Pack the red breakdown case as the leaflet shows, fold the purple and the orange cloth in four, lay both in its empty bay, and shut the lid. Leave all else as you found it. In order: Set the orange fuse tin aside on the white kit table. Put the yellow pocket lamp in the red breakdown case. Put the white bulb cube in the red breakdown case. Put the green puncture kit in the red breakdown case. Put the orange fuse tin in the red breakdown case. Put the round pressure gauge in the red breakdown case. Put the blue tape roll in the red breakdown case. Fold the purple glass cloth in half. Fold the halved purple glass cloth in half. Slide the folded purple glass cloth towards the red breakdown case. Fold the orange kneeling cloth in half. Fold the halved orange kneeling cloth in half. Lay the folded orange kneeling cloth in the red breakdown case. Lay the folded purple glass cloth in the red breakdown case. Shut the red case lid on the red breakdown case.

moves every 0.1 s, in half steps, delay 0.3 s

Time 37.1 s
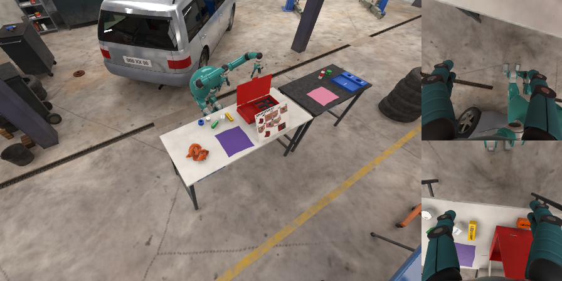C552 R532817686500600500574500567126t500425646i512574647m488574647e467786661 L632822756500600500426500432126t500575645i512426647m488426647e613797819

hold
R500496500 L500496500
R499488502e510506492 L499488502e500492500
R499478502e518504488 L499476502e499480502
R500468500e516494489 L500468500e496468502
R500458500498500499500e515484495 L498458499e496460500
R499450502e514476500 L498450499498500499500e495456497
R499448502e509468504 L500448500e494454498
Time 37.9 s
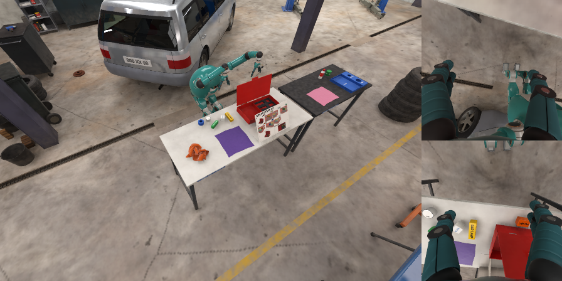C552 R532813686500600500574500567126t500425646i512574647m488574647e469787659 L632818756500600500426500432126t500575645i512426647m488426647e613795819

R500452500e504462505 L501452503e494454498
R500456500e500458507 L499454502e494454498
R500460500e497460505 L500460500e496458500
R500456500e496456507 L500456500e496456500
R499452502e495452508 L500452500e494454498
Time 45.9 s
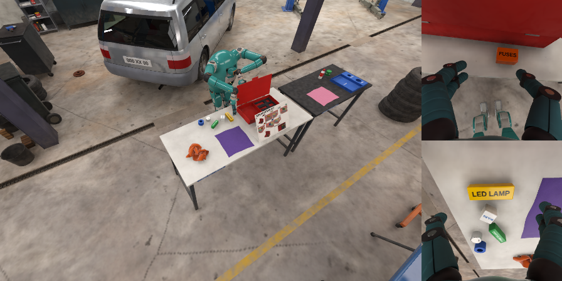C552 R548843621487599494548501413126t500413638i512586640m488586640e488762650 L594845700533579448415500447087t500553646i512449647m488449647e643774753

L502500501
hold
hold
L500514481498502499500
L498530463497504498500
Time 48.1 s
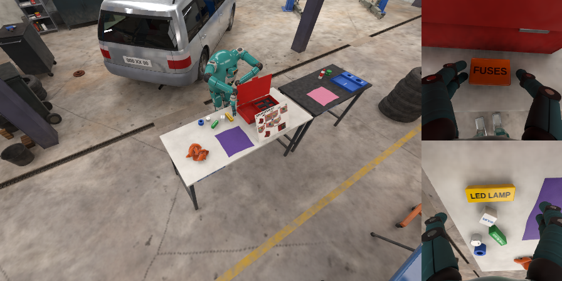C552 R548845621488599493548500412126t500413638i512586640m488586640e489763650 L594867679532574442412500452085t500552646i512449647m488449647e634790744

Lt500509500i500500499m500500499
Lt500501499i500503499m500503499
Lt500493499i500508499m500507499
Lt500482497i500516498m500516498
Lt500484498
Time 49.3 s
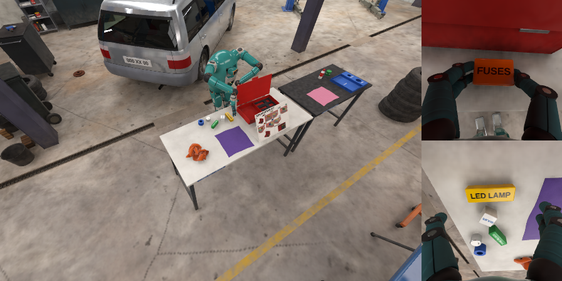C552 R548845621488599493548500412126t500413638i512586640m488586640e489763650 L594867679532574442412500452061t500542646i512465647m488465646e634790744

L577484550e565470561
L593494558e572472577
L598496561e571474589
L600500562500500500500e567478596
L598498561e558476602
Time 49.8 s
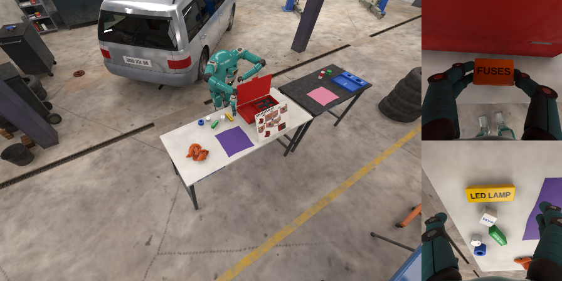C552 R548845621488599493548500412126t500413638i512586640m488586640e489763650 L603858687532575442412500452061t500542646i512465647m488465647e643782753

L598500561e550476606
L598498561e541474610
L600500562e531476611
L601498561e521474611
L600498560e511476607
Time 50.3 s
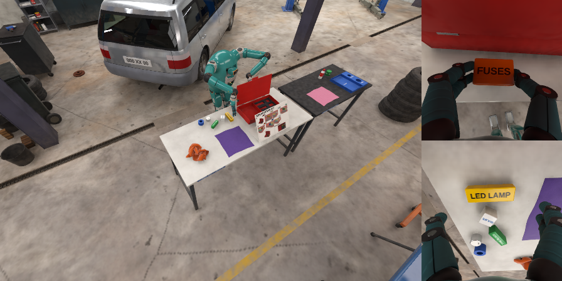C552 R548845621488599493548500412126t500413638i512586640m488586640e489762650 L630858705532574441412500452061t500542646i512465647m488465647e660776780

L598498561e502478604
L600498560e497486600
L602498552e493492588
L607504541e493500567
L606498509e496500528
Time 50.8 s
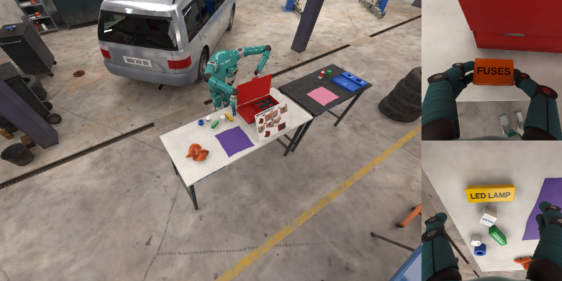C552 R548845621488599493548500412126t500413638i512586640m488586640e489763650 L656858722532575442412500452061t500542646i512465647m488465647e664769809

L603500481e501498487
L591504452e506498447
L579504432e506496421
L571508424e502494401
L567508422e493492389
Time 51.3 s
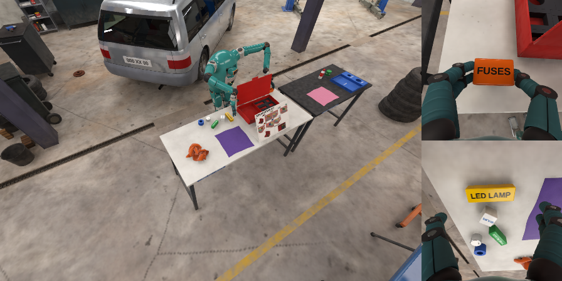C552 R548845621488599493548500412126t500413638i512586640m488586640e489763650 L684858729532575442412500452061t500542646i512465647m488465647e663768821

L559506426e485490388
L547510438e476492387
L533520457
L519520474
L510530488
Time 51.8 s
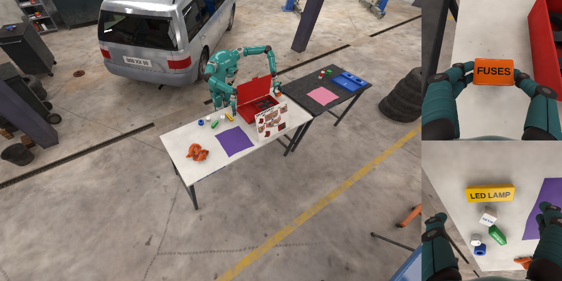C552 R548844621488599493548500412126t500413638i512586640m488586640e489762650 L704860710532575441412500452061t500542646i512465647m488465647e663766795

L507532493
L503520495
L501506498498500499500
hold
hold
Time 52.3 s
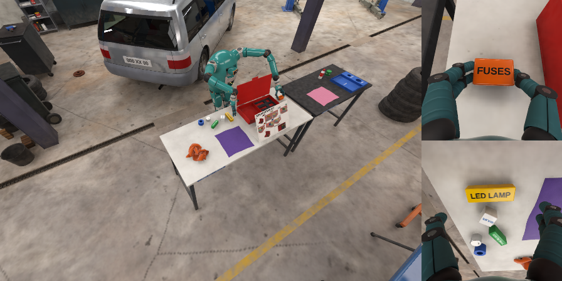C552 R548845621488599493548500412126t500413638i512586640m488586640e489762650 L710866703532575442412500452061t500542646i512465647m488465647e659770779

R499520502t500501501i500499501m500499501 Lt500486498i500511498m500510498
R498540503 Lt500495500i500504500m500504500
R497552505500502500500i500499500m500499500 Lt500501500i500499500m500499500
R500552504500502500500 Lt500502500i500498500m500498500
R499552502 Lt500503500i500497500m500497500
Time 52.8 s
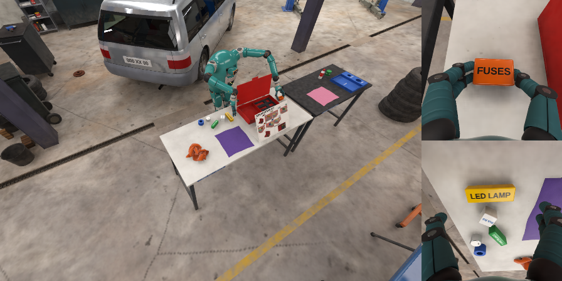C552 R548846621488599493548500412126t500413638i512586640m488586640e489763650 L710867703532574441412500452061t500542646i512465647m488465647e660772781

R500548500 L499496502t500504500i500496500m500496500
R500544500 L495478508t500511500i500486500m500486500
R499538502 L492456516t500508500
R500522500 L486442525502500501500t500504500i500490500m500490500
L479444529503500502500
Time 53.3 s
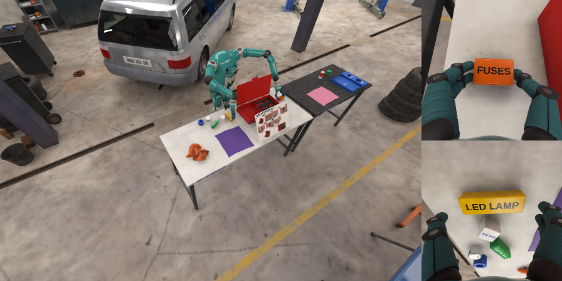C552 R548860621488599494548500412126t500414639i512585640m488585640e491769649 L710867703532574441412500452067t500546646i512461647m488462647e660772781

L470450535507498504500
L466462542512496508500e483434515
L462464544515494507500e485440526
L447462556518494509500e494452558
L434452569520494513500e501466594
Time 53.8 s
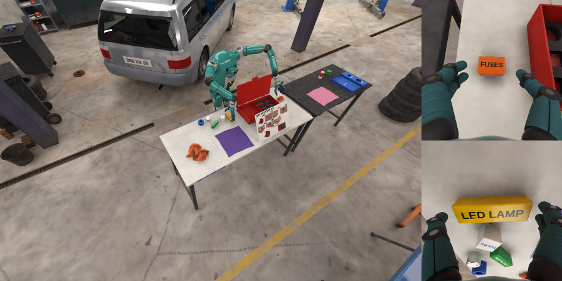C552 R548865621488599493548500412126t500414639i512585640m488585640e492772648 L705854709532576443413500451086t500553646i512449647m488449647e659757789

Re504492500 L426446578524492515500e503484609
R499500502 L426446578524492515500e503502606
L428444575524492515500e500514595
L428448578525492516500e496514583
L431446577524492515500
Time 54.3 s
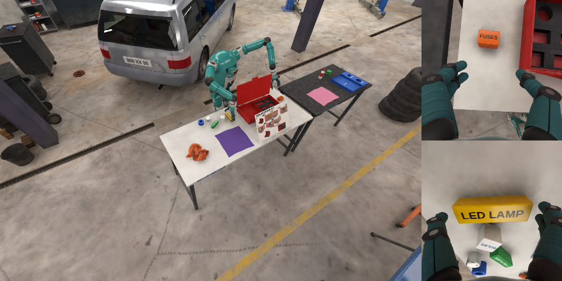C552 R548865622488599494548500412126t500414639i512585640m488585640e493772648 L689842726527587458416500446086t500553646i512449647m488449647e657746807

L431444577522492517500
L431446577522492517500
L431446577522492517500
L431448577522492517500
L433448574522492517500
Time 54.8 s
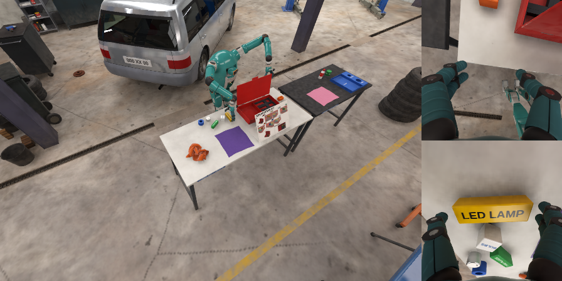C552 R548865622488599493548500412126t500414639i512585640m488585640e493771648 L669827746516596478420500439086t500553646i512449647m488449647e655747829

L444458561517492514500
L459468545514494511500
L479482525
L495494508
hold
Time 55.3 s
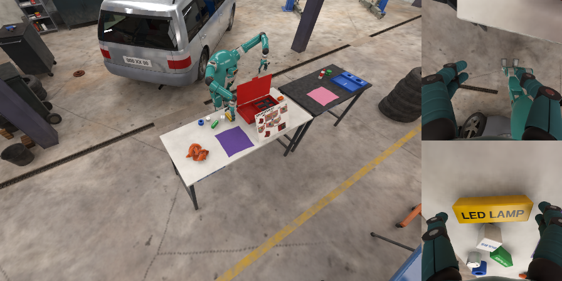C552 R548865622488599493548500412126t500414639i512585640m488585640e493771648 L651814766503600496425500434086t500553646i512449647m488449647e650748842

L500500500
Rt500504502i500499501m500499501
Rt500512507i500491506m500491506
Rt500513506i500490506m500490506
Ri500489506m500489506
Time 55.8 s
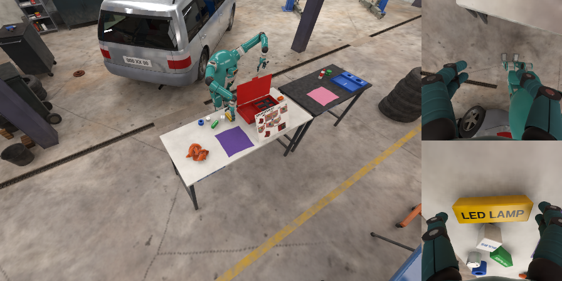C552 R548865622488599493548500412126t500414639i512585640m488585640e493771648 L648812769500600500426500433086t500553646i512449647m488449647e649748843

Rt500508502i500489503m500489503
Rt500504501i500491502m500491502
Rt500498499i500498501m500498501
Ri500497502m500497502
Rt500507503i500492503m500493503
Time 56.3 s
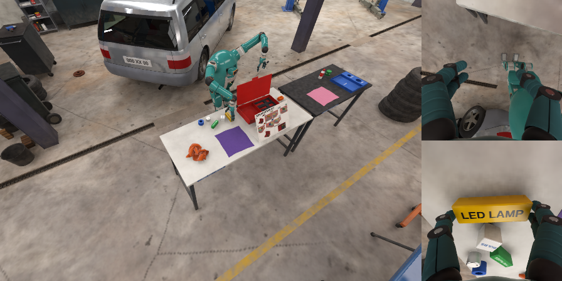C552 R548865622488599493548500412126t500427645i512572646m488572646e493771648 L648812769500600500426500433086t500553646i512449647m488449647e649748843

Rt500514505i500487504m500487504
Ri500489503m500489503
Rt500519506i500485502m500485502
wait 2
Rt500518505m500487502
R500500500
R500482500
R500458500
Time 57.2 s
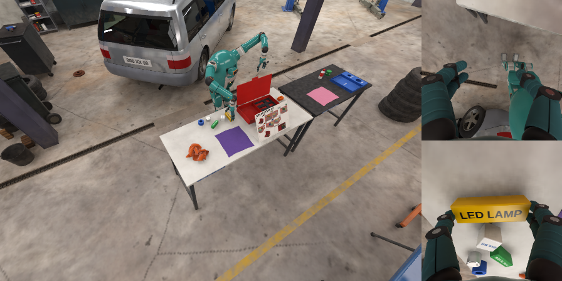C552 R548865622488599494548500412125t500426645i512569646m488569647e493771648 L648812769500600500426500433086t500553646i512449647m488449647e649748843

R500438500498494499500
R495434504500484500500
R493444507502468497500
R489460510505452496500
R486466510504444498500
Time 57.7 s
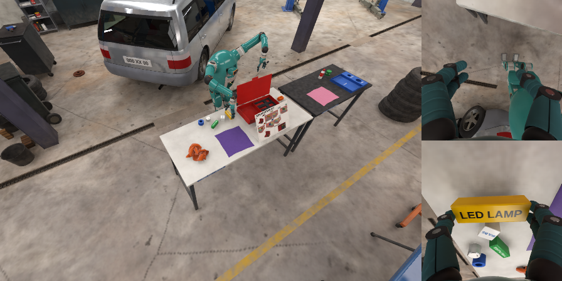C552 R547856622488599493551500414125t500426646i512569646m488569646e490768649 L648812769500600500426500433086t500553646i512449647m488449647e649748843

R488466511504442498500e466482512
R488468511505442496500e469484511
R487468508507442497500e469486511
R486470510506442499500e472490510 Le498494496
R489466510506442499500e474488511
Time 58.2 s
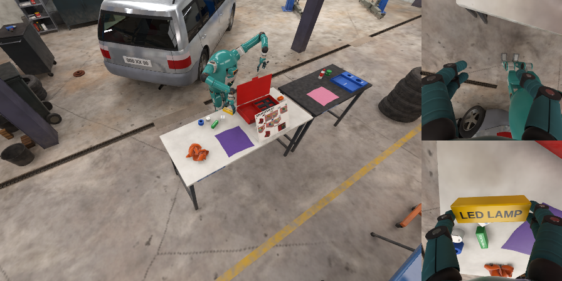C552 R545845624495600492584500446125t500426646i512569646m488569646e481763651 L648812769500600500426500433086t500553646i512449647m488449647e649748843

R488466511506442499500 L500498500500500500500
R486470510507442500500
R487468508506442502500
R489468510506444502500
R492474509504452500500
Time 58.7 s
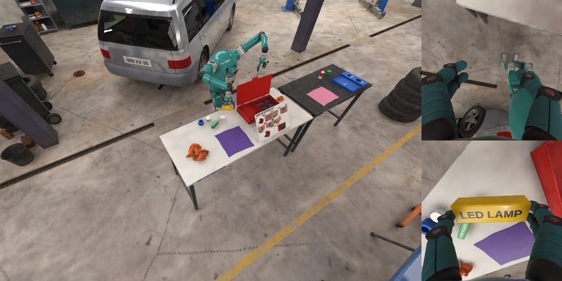C552 R541836627500600496600500498125t500426646i512569646m488569646e473759654 L648812769500600500426500433086t500553646i512449647m488449647e649747843

R491480506504464500500
R495488504502480501500
R499496502502492501500
hold
hold
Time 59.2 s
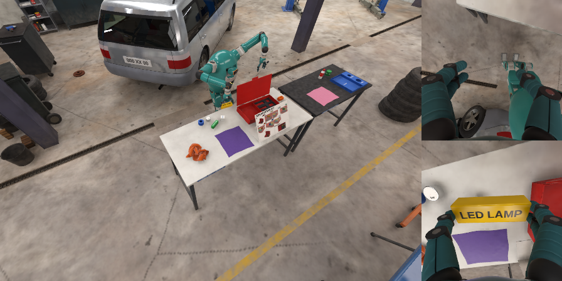C552 R538829629500600500592500540125t500426646i512569646m488569646e469758656 L648812769500600500426500433086t500553646i512449647m488449647e649747843

hold
B500499500
B499497499
B499494498
R498498499 L498500499 B499490497
B498487496
